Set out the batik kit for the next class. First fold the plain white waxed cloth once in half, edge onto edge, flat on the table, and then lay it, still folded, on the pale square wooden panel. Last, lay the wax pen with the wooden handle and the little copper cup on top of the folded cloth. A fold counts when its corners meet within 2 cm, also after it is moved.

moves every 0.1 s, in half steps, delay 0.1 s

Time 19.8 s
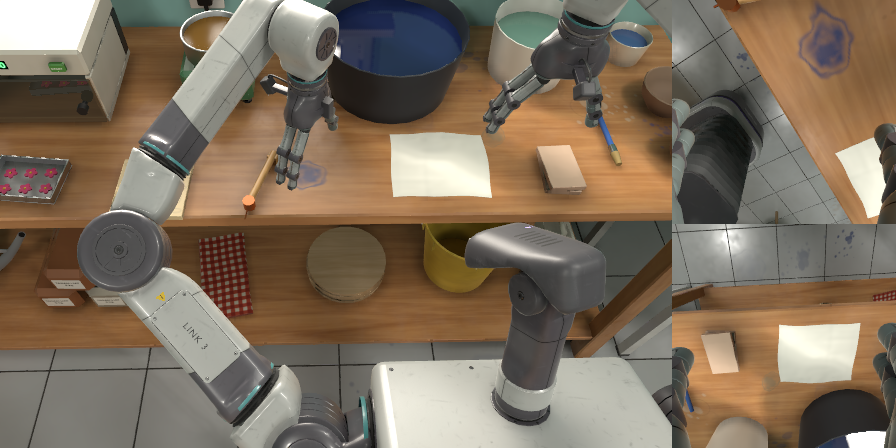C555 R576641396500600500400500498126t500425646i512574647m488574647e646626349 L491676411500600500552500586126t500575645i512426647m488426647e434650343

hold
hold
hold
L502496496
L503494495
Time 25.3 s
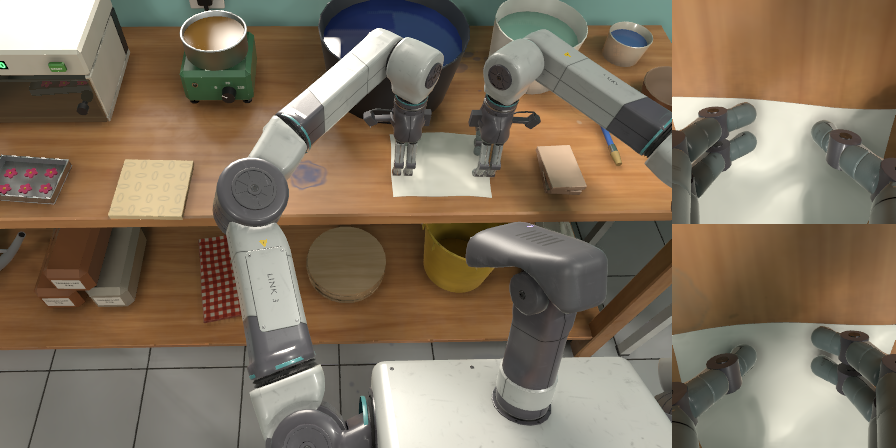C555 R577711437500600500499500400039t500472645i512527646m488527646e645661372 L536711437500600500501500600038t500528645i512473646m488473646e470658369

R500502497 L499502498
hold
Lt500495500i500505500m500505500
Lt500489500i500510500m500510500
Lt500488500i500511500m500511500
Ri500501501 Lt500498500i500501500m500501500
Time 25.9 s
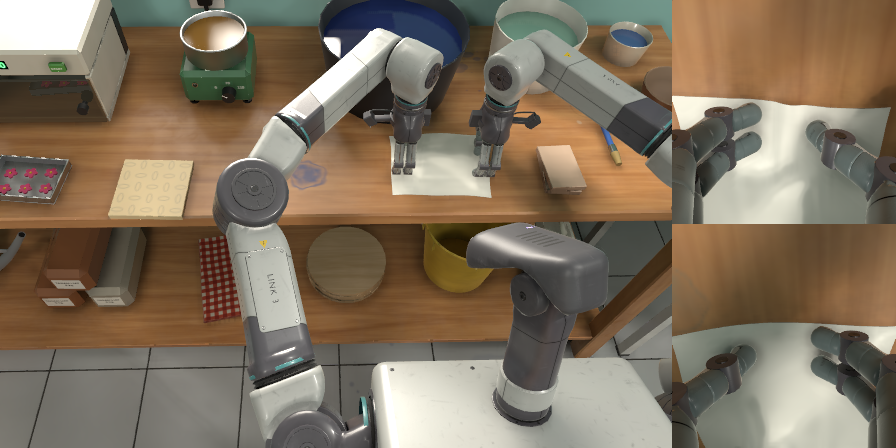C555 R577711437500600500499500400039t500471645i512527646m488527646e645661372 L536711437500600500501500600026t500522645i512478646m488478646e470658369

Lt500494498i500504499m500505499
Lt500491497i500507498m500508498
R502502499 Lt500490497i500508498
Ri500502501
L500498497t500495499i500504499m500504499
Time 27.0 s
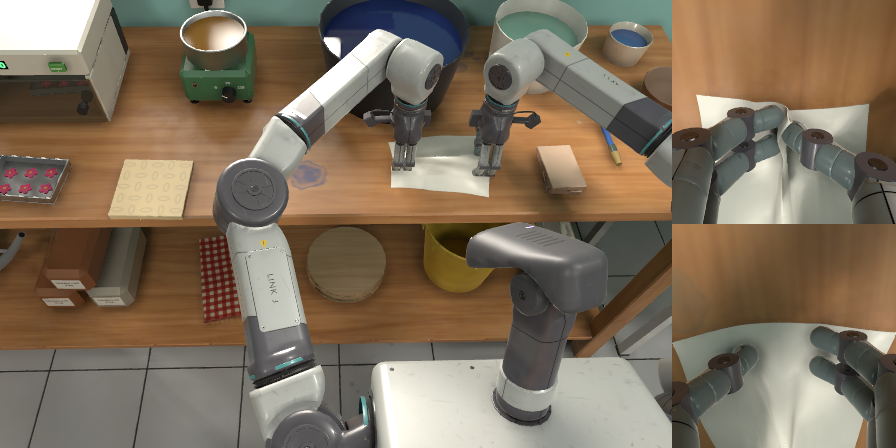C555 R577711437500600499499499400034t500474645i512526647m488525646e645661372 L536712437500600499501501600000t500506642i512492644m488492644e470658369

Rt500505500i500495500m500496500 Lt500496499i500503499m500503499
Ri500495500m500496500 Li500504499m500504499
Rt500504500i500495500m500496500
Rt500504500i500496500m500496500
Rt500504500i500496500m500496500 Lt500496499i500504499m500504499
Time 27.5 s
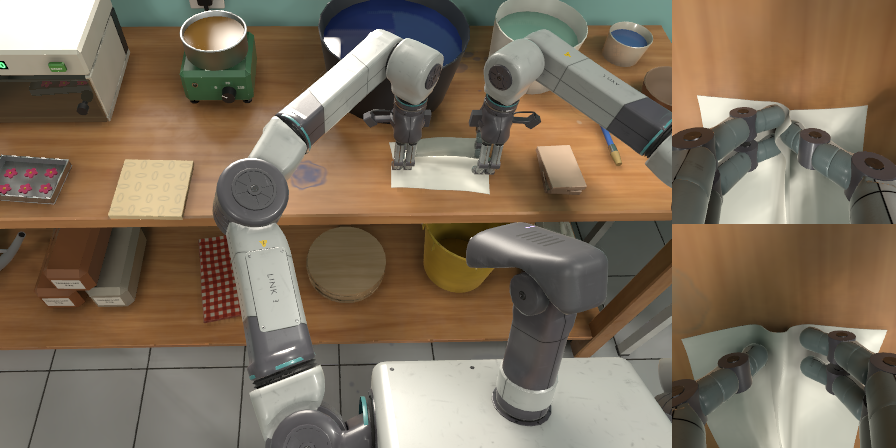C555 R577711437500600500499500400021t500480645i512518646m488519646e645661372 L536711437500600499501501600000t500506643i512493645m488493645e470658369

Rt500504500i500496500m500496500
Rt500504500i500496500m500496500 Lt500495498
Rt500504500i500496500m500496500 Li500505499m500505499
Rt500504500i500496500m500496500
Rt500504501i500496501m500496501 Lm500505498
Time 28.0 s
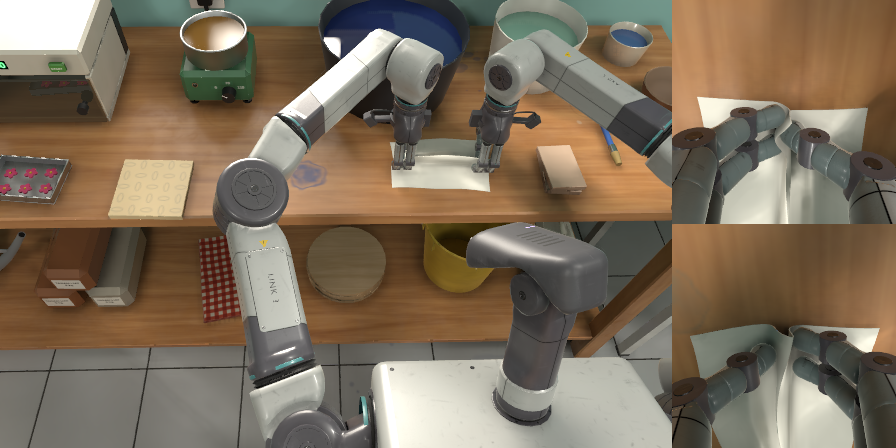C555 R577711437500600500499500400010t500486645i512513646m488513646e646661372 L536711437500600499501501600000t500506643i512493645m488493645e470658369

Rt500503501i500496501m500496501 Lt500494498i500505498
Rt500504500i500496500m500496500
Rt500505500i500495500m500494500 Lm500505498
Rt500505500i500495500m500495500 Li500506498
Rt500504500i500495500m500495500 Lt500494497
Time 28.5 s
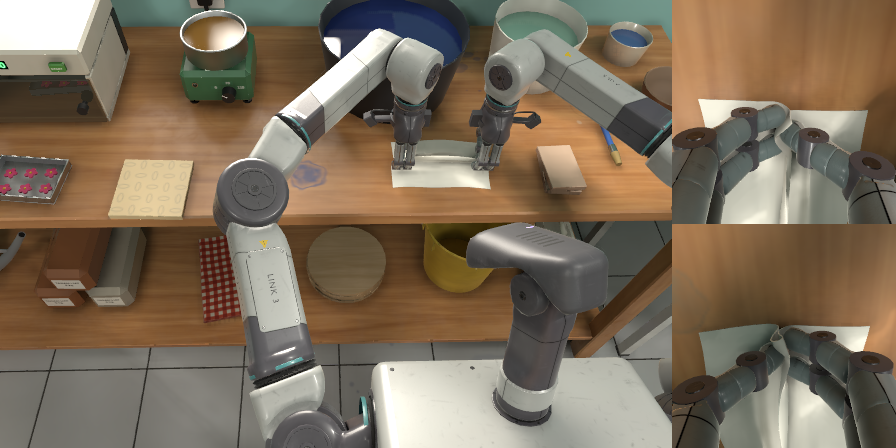C555 R577711437500600500499500400000t500492645i512507646m488507647e645661372 L536711437500600499501501600000t500505643i512493645m488493645e470658369

Rt500505500i500495500m500494500
Rt500502499i500498499m500498499 Lm500506498
Rt500507497i500494497m500494497
Rt500512495i500491496m500490496
Rt500513494i500489495m500489495
Rt500513494 Lt500493497
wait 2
R500478500510500499500 L498474501510500499500e499482493
R501452504518500500500 L499450506520500499500e494468487
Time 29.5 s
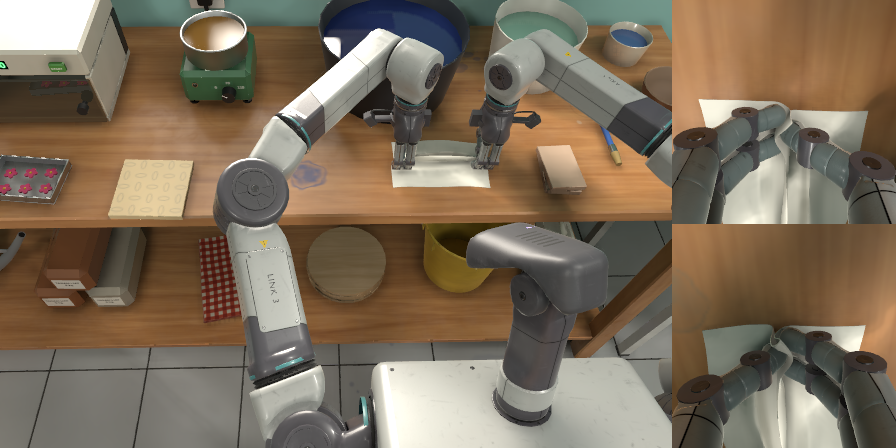C555 R577711437500600500499500400000t500494646i512505647m488505647e645661372 L536711437500600499501501600000t500506644i512493645m488494646e470658369

R502428509526500499500 L499426508527500501500e492466484
R500422513528500500500 L500422513530500501500e497468484
R501428523531500500500 L498428523531500500500
R501440526531500500500 L499442527528500500500
R501474510531500500500 L499474511530500501500
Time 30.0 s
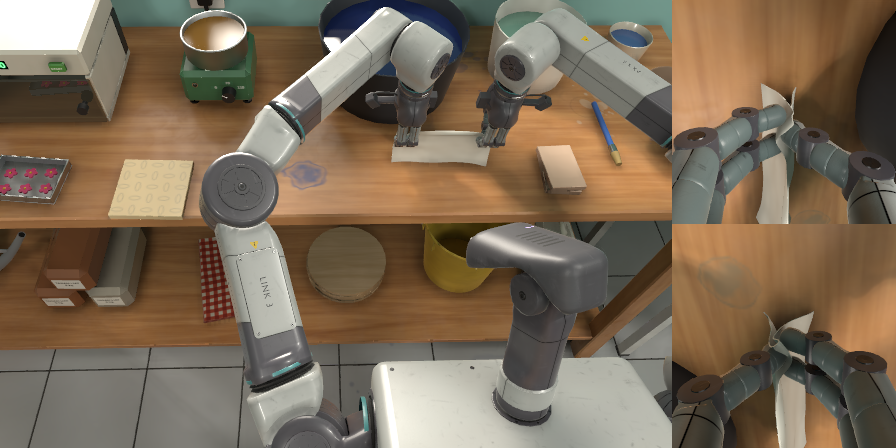C555 R577695441500598522499522402000t500494646i512505647m488505647e648652368 L536695441500597522502478597000t500505644i512493646m488494646e467648364

R501506489531500500500 L500506487531500500500
R500532466527500501500e541498481 L499532464528500500500
R498538454523500499500 L498540454523500499500
R500540448517500499500 L499542449517500499500
R500536448513500500500 L500536448513500500500
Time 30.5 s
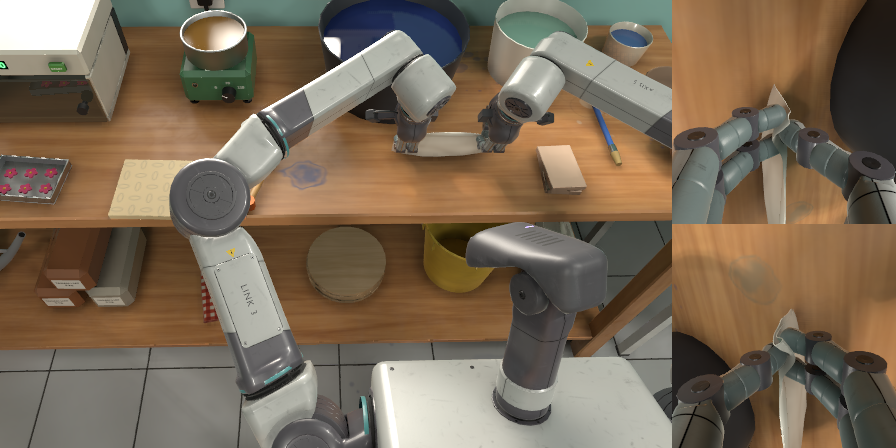C555 R577697438501589546499546411000t500494646i512505647m488505647e657649362 L536697439500589546501454589000t500505644i512493646m488494646e458645358

R500536448510500499500 L499534446511500501500
R500532448508500501500 L500530448510500499500
R500524453508500501500 L500524453507500499500
R501520457507500499500 L498520457506500501500e489496491
R500516463504500499500 L498516463506500501500
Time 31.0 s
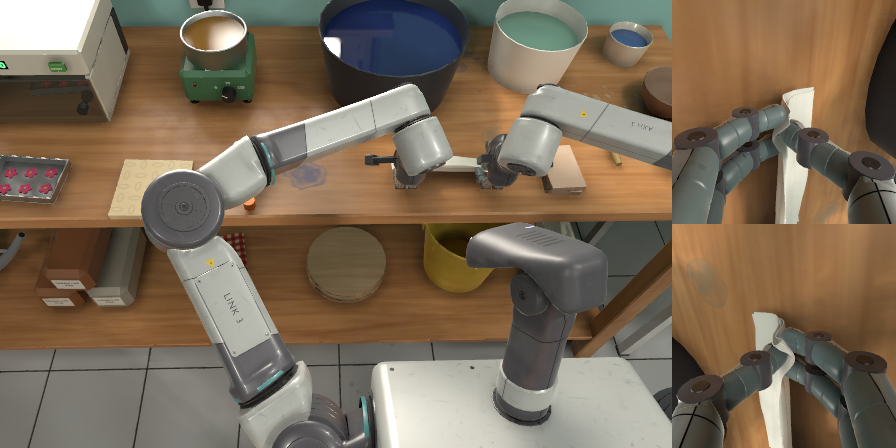C555 R577706425500584555499555416000t500494646i512505647m488505647e664650359 L536706426501584555501445584000t500505644i512493646m488494646e451645354

R500512466503502500500 L499514467
R500508479 L500508479
hold
R502498499500500500500 L500498497500500500500
hold
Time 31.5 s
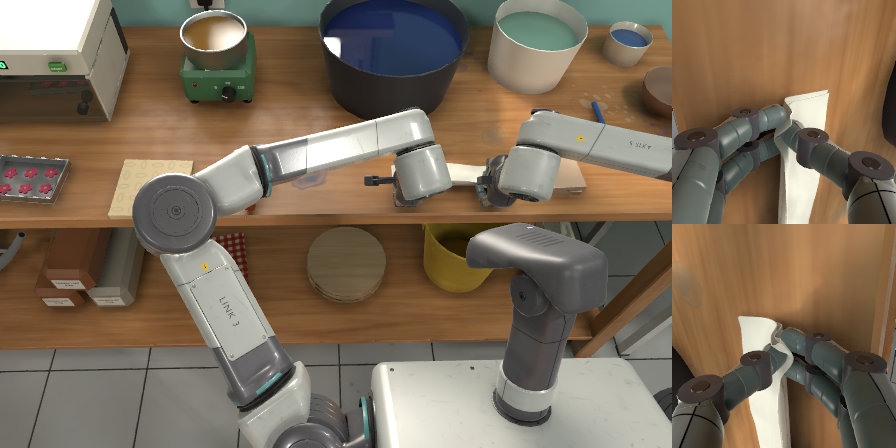C555 R577709419501582557498557418000t500494646i512505647m488505647e665650358 L536709420501582557501443582000t500505644i512493646m488494646e449644352

hold
Rt500505496i500496497m500496497 Lt500499499i500501499m500501499
Rt500492499i500509499m500509499 Lt500510501i500491500m500491500
Rt500483500i500517500m500517500 Lt500518502i500485501m500484501
Rt500482501i500518501m500518501 Lt500518502i500485501m500485501
Rt500488500m500512500 Lt500511501
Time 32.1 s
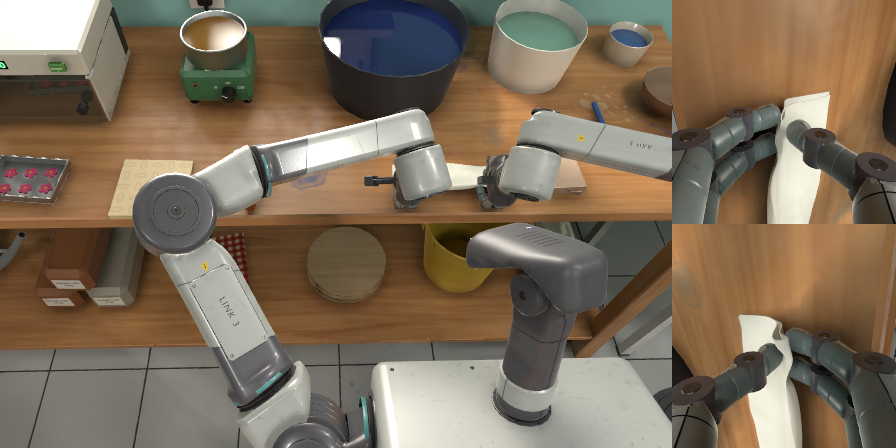C555 R577709419501582557499557418007t500487645i512511646m488511646e665650358 L535709420501582557501443582010t500514645i512487646m488487646e449644352

Rt500496500i500506500m500506500 Lt500504500i500494501m500494501
Rt500499500i500505500m500505500 Li500495501m500495501
Li500495501m500494501
Ri500505501m500505501 Li500494501
R499498496 L500498497m500494501
R501484489492498499500i500505502 L501484489492500499500m500493501
R505466481482498500500i500505502m500505502 L502468483482500500500i500494502
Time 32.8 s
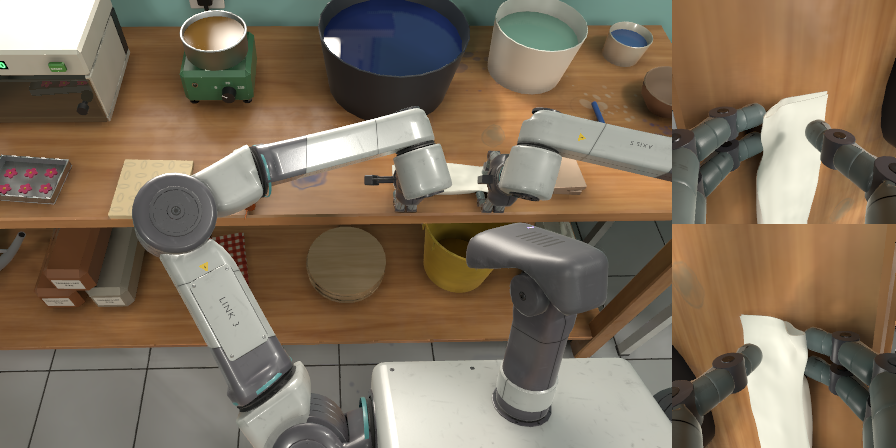C555 R577709419501582557498557418029t500476646i512521646m488521646e665650358 L536709420501582557501443582028t500524645i512479646m488479646e449644352

R516448484473500502500i500502501m500502501e505494493 L507458489474500501500i500498501m500498501
R529444494469500500500i500499500m500499500 L510460499470500502500i500502500m500502500
R543442508467500499500i500498499m500497499 L513468510467500501500m500503500
R553444516466500500500i500498499 L515474518466500500500
R558444522467500501500 L518476524466500500500m500502500
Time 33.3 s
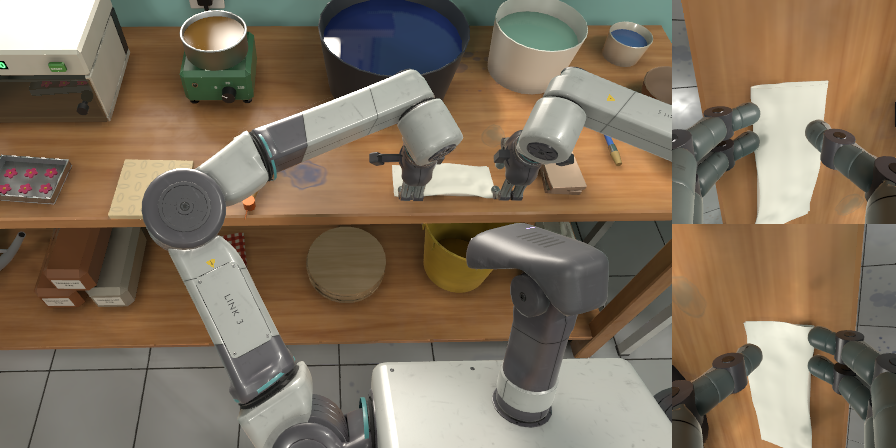C555 R582698417501593537499537407032t500476646i512525647m488524647e667649356 L537701418500593537502463593031t500524645i512476647m488475647e453644355

R558446522469500500500i500499500 L518476524469500500500
R556444521467500499500 L518476524469500500500
R551448517470500499500 L515476521472500500500
R540460514476500499500 L511482517476500499500
R526470509484500500500 L509488511484500500500
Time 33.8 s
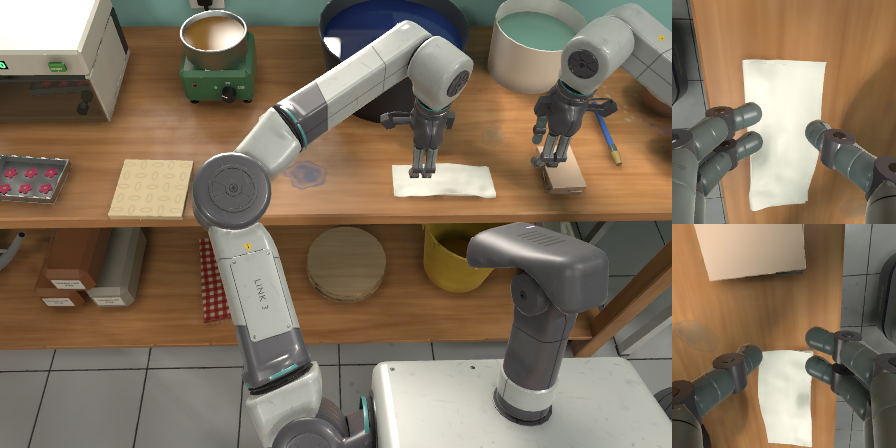C555 R597684422500600508499508400030t500476646i512523647m488523646e666649357 L542695424500600508502492600030t500524645i512476647m488477647e467647363

R513482503492500499500 L504492505492500499500
hold
hold
hold
hold
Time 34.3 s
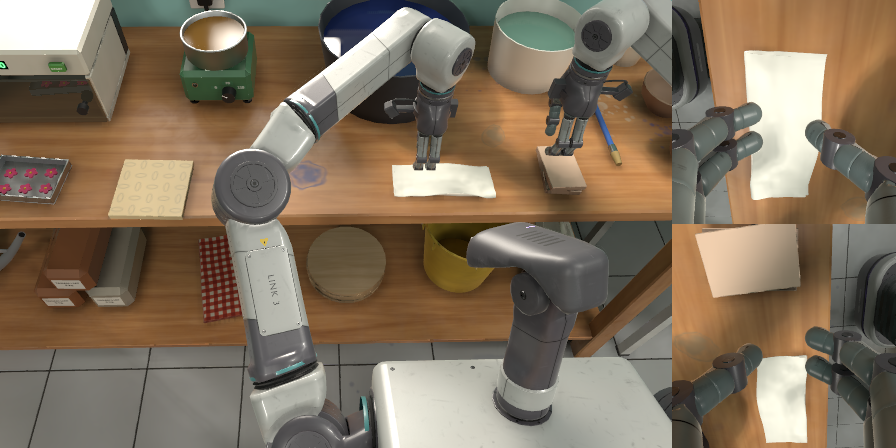C555 R601680423500600500499500400030t500476646i512523647m488523646e664649358 L543694426500600500502500600030t500524645i512476647m488477647e471648365

hold
R499498498
R497498500 L497498500
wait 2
L499498496
hold
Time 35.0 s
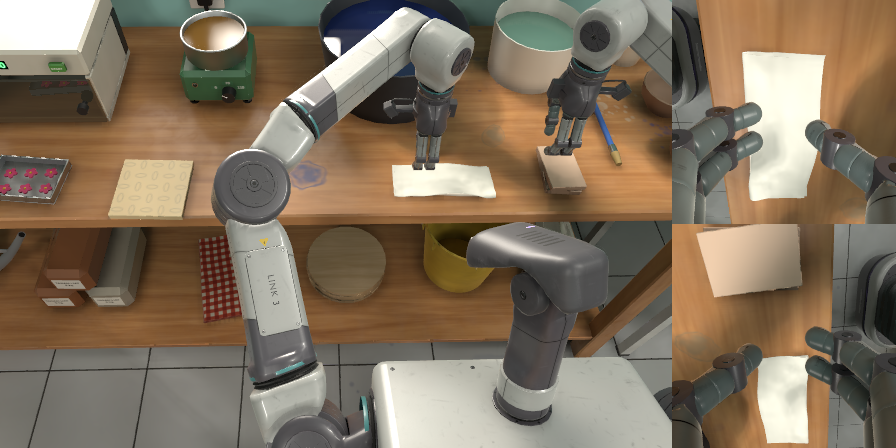C555 R601681424500600500499500400030t500476646i512523647m488523646e664649358 L543694426500600500502500600030t500524645i512476647m488477647e471648365

L505508496
L516526497
L523544499500498500500
L524548498e522518513
L519546497
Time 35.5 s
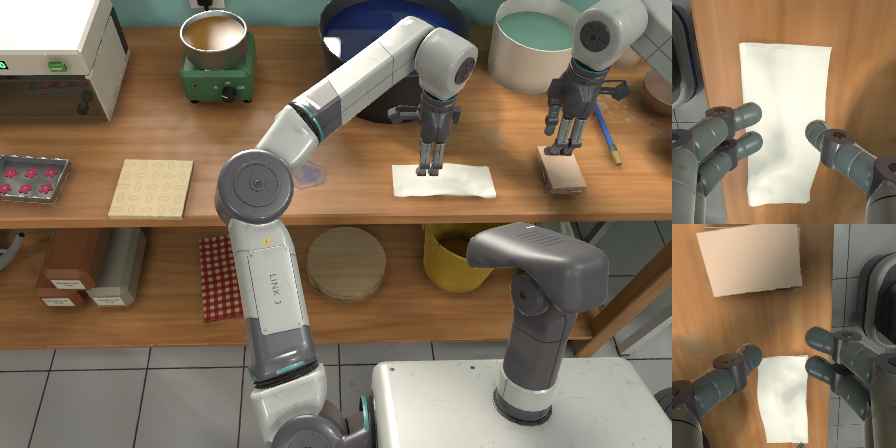C555 R601681424500600500499500400030t500476646i512523647m488523646e664649358 L546699426500600500501500600030t500524645i512476647m488477647e473650367

L512536498
L503530497
L500526497
L500522497
hold
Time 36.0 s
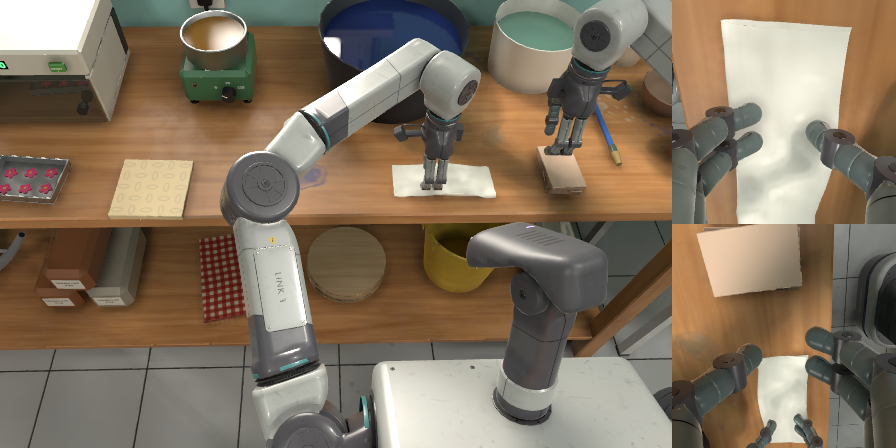C555 R601680424500600500499500400030t500476646i512523647m488523646e664649358 L549710426500600500501500600030t500524645i512476647m488477647e474653368

L499502498
hold
hold
Lt500495500i500505500m500505500
hold
Li500505500m500505500
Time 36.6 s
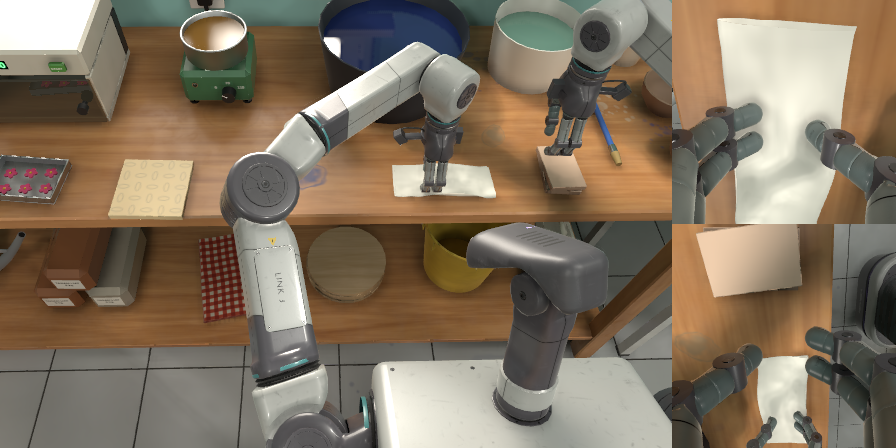C555 R601681424500600500499500400030t500476646i512523647m488523646e664649358 L549711426500600500501500600028t500523645i512477647m488478647e474654369

Lt500495500i500505500m500505500
Li500505500m500505500
Lt500496500i500505500m500505500
Lt500496500i500505500m500505500
Lt500496500i500505500m500505500
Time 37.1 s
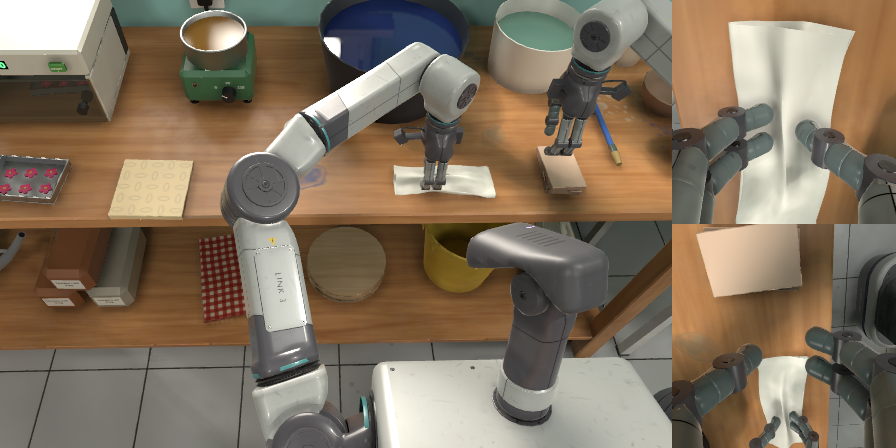C555 R601681424500600500499500400030t500476646i512523647m488523646e664649358 L549711426500600500501500600014t500516645i512485646m488486646e474654369

Lt500496500i500504500m500505500
Lt500496500i500504500m500505500
Lt500496500i500504500m500505500
Lt500496500i500504500m500505500
Lt500496500i500504500m500505500
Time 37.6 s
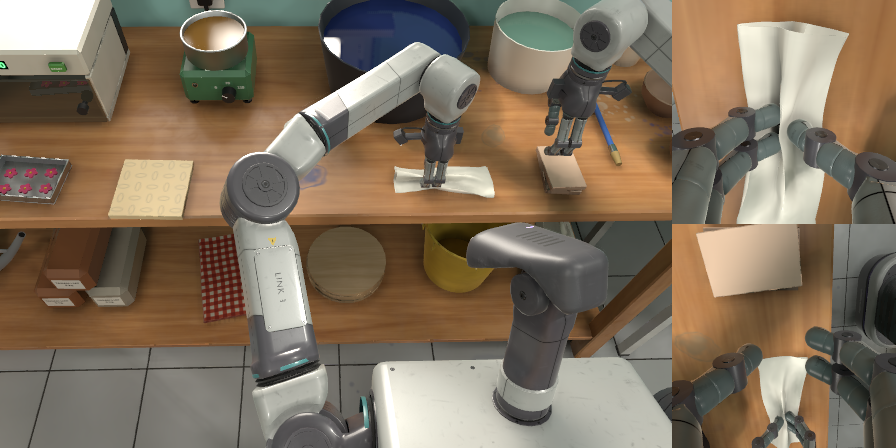C555 R601681424500600500499500400030t500476646i512523647m488523646e664649358 L549711426500600500501500600001t500510645i512491646m488493646e474653369

Lt500496500i500504500m500505500
Lt500501500i500505500m500506500
Li500506500m500502500
Li500506499m500501499
Lt500493498i500503498m500504498
Lt500489496i500505497m500507497
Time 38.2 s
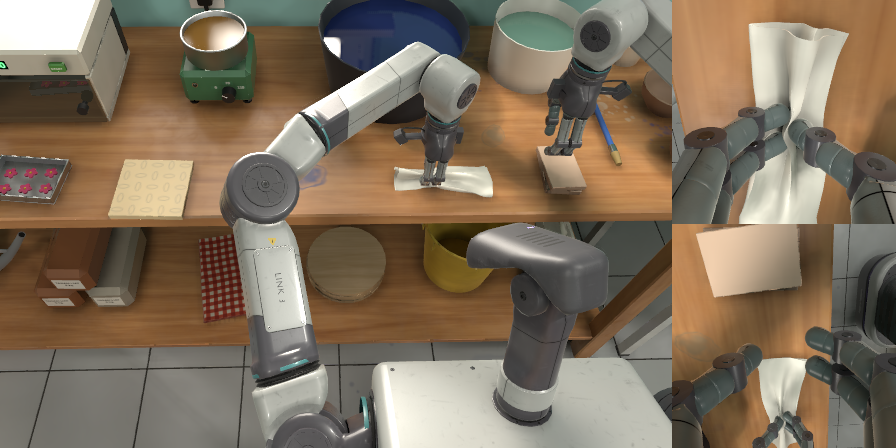C555 R601681423500600500499500400030t500476646i512523647m488523646e664649358 L549711426500600500501500600000t500512646i512497647m488496647e474653368

Lt500486495i500507496m500510496
hold
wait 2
L497474497500498500500
L497444497500494500500
L500410497500492500500i500509496
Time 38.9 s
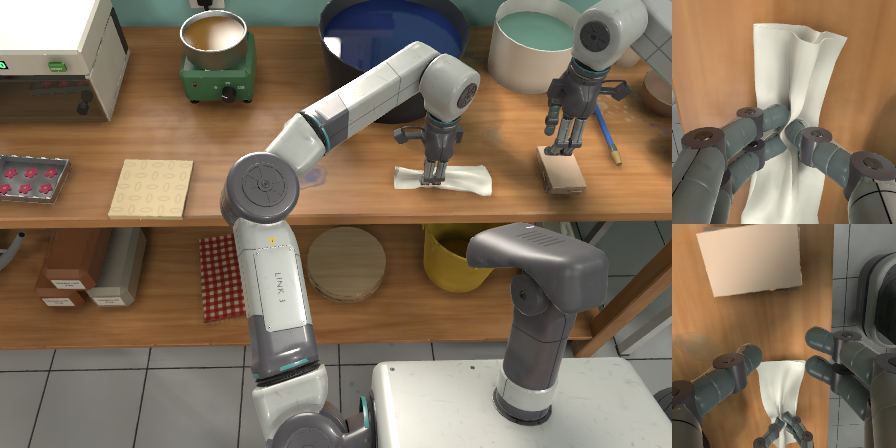C555 R601681424500600500499500400030t500476646i512523647m488523646e664649358 L549710426500600500500500600000t500509646i512495647m488496647e474653368

L499392496500492500500m500510495
L492388496500490500500
L479390500500488500500
R499500498 L453402500500486500500
L428422501500484500500e481474480
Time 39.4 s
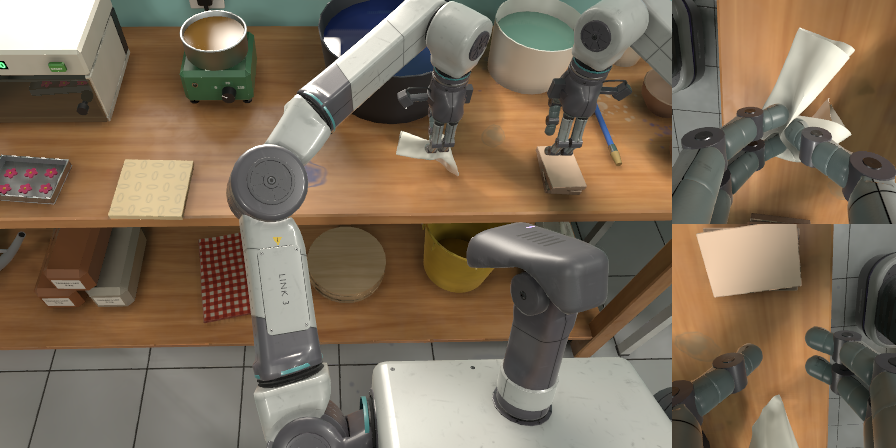C555 R601680423500600500499500400030t500476646i512523647m488523646e664649358 L547684426500600500492500600000t500509646i512495647m488496647e477644365

L402450501500480500500
L389476501500480500500
L383492504500482500500
L386498504498484501500
L385498502498484501500
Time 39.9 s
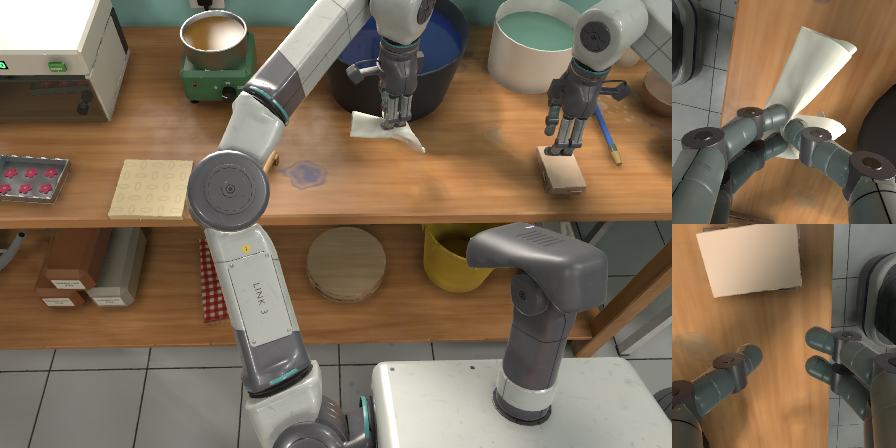C555 R601681423500600500499500400030t500476646i512523647m488523646e664649358 L523672427501600500476500597000t500509646i512495647m488496647e464641358

L385498502501482502500
L386496501501482502500
L386496501500482500500e458508478
L388498503500484500500
L386498504500484500500
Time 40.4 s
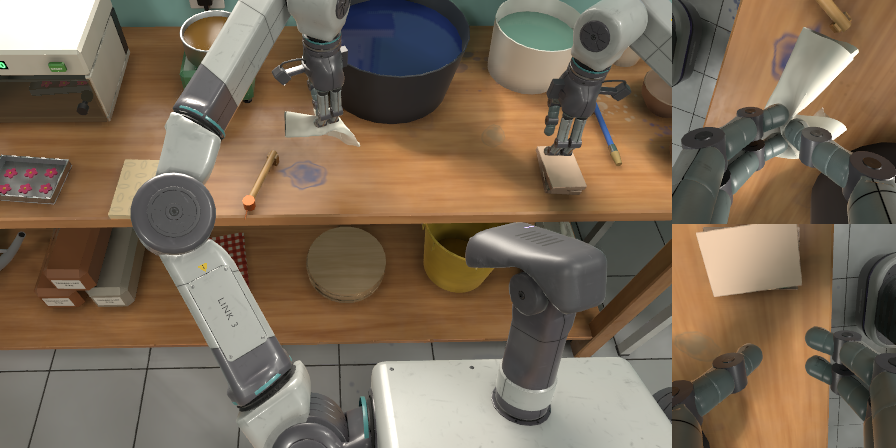C555 R601681423500600500499500400030t500476646i512523647m488523646e664649358 L493672429500600500461500592000t500509646i512495647m488496647e448643351

L385500502498482501500
L388500503498482501500
L390502503501484502500
L388506503501484502500
L389510501501482502500
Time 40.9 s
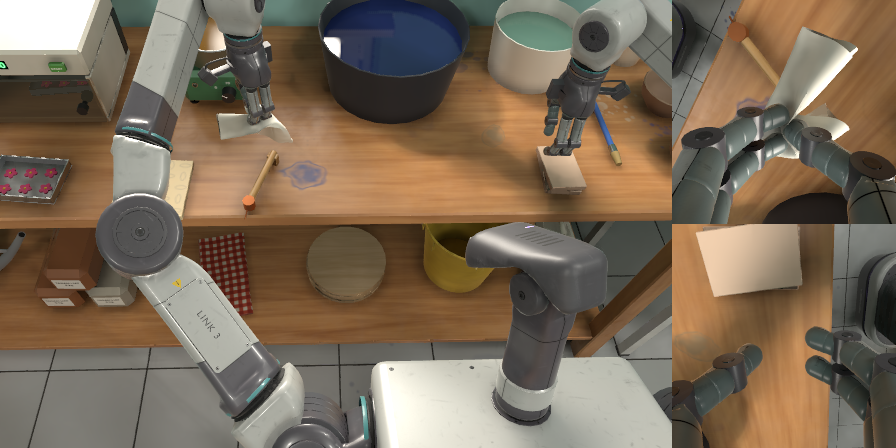C555 R601681424500600500499500400030t500476646i512523647m488523646e664649358 L463673431501600500447500585000t500509646i512495647m488496647e438647345

L389514501500482500500e492512499
Re493498504 L393516503500484500500e498510504
L398516502500484503500
L418510501500486503500
L442508499501490502500
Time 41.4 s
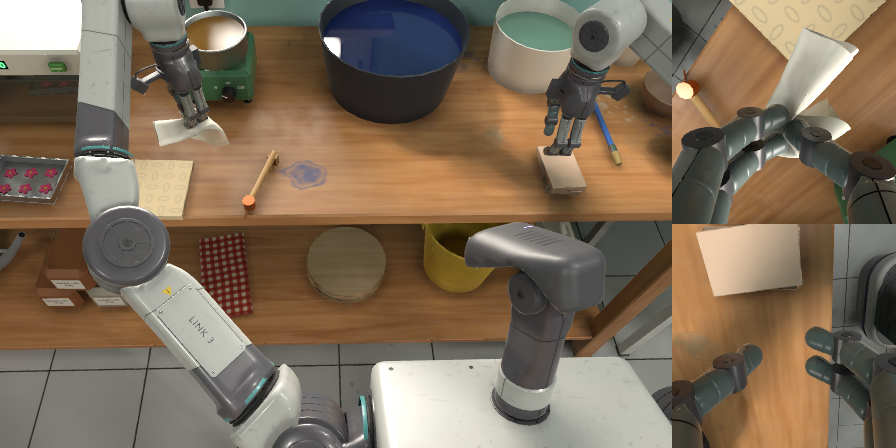C555 R601681424500600500499500400030t500476646i512523647m488523646e664648358 L434678432501600500435501576000t500509646i512495647m488496647e434650343

L470504499
hold
hold
hold
hold
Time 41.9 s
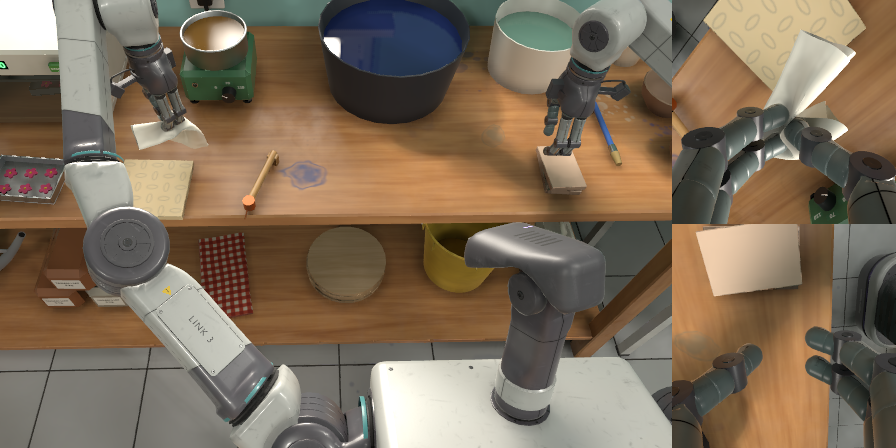C555 R601681423500600500499500400030t500476646i512523647m488523646e664648358 L425679433500600500431500573000t500509646i512495647m488496647e434651343

hold
L505494496
L507494496
hold
hold
